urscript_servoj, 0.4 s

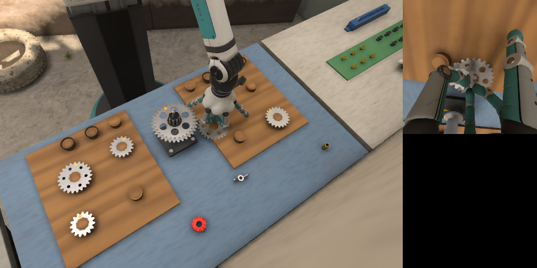R joints -28 53 97 0 30 59, 537 256 37, 0 0 -100, 86 -51 0, 10, tips 0 -12 133, 100 -32 140, 7 10 132, -8 12 133, -96 -31 142. Torso joints 805. Base. Camera 942 21 770, -43 20 -88, 33 94 5
servoj([-0.4897, 0.9329, 1.6944, 0.0056, 0.5149, 1.0254])
rq_move(238)
set_thumb([0.000, -0.012, 0.133])
set_index([0.100, -0.032, 0.140])
set_middle([0.007, 0.010, 0.132])
set_ring([-0.008, 0.012, 0.133])
set_little([-0.096, -0.031, 0.142])
set_torso([0.805])
set_base([0.000, 0.000, 0.0000])

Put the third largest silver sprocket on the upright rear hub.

servoj([-0.4896, 0.9251, 1.6973, 0.0058, 0.5208, 1.0254])
rq_move(255)
set_thumb([0.000, -0.005, 0.126])
set_index([0.100, -0.032, 0.141])
set_middle([0.003, 0.006, 0.128])
set_ring([-0.004, 0.005, 0.127])
set_little([-0.100, -0.033, 0.140])
